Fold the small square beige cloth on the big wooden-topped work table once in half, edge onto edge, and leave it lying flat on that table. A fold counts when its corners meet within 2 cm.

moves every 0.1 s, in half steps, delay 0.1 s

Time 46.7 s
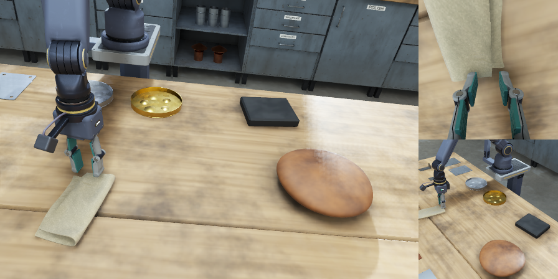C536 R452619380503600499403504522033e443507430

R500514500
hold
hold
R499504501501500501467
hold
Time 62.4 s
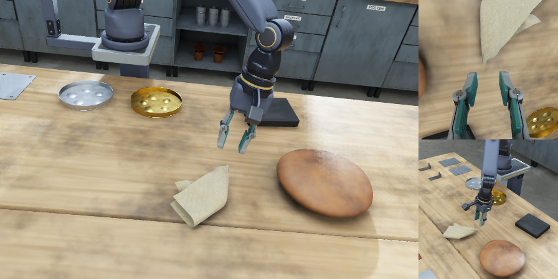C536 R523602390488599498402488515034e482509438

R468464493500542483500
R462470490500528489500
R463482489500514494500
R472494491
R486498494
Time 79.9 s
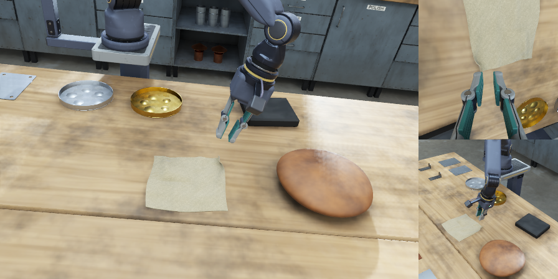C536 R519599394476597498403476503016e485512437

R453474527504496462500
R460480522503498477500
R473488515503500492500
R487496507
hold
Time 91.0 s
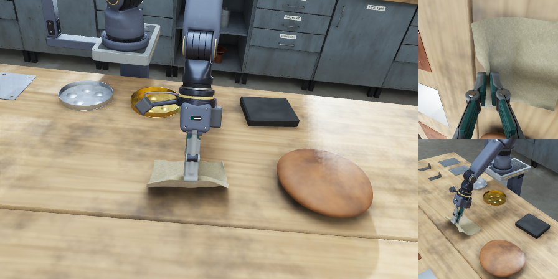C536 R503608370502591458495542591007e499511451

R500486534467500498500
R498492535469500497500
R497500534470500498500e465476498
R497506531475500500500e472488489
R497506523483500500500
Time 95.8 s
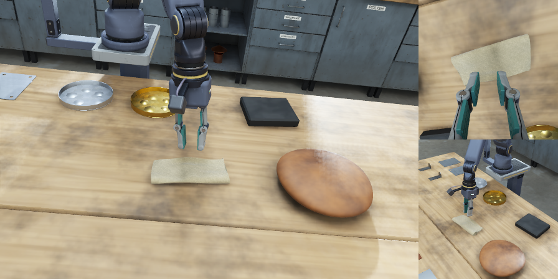C536 R503604387507599492401508508027e469500441

R501502484507480510500
R500502494503494503500
hold
hold
R501510499500500500540
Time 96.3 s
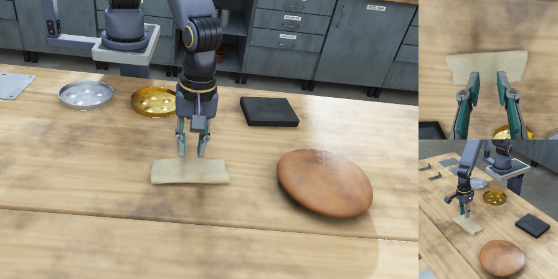C536 R503605383500600500400500490027e471506436

R503520497500500500540
R504526496499500499540
R503530494499500499540
R501536496500498500540
R501536496500498500540
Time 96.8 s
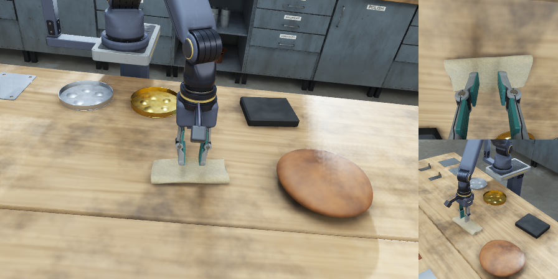C536 R503610382500600500400500490032e472508433

R501536499500500500540
R501536499499500501540
R500536500499500501540
R500532500
R500524500
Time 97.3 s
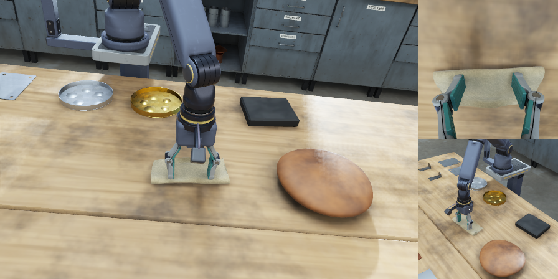C536 R504621382500600499401499489074e475514429

R500516500
R500508500
hold
hold
R499482501
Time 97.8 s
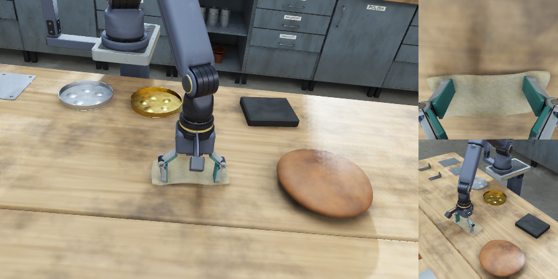C536 R504624382500600499401500489096e475516428

R499458504
R499440513501500499500
R497430523
R497428534
R496432544
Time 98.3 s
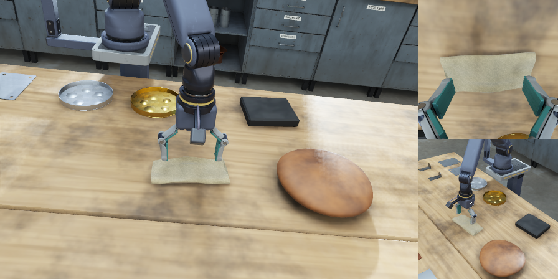C536 R503610386501600500401500489096e472508434

R496442549500498500500
R496450549
R496464541
R497476531503500500500
R499488518
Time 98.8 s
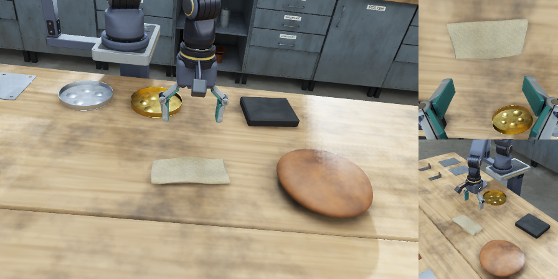C536 R502596398501600499401501488096e468496447

hold
hold
hold
hold
hold
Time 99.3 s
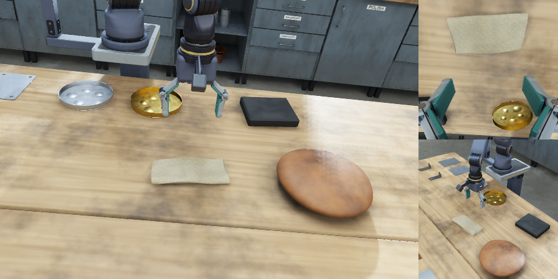C536 R502595399501600500401501488096e467494449

hold
hold
hold
hold
hold
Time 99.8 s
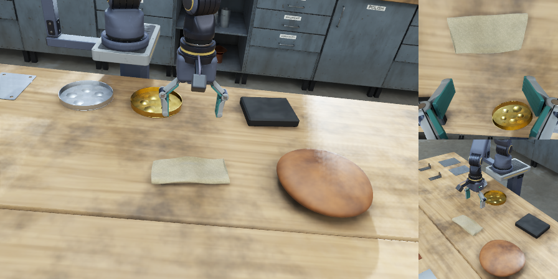C536 R502595399501600500401501489096e467494449

done
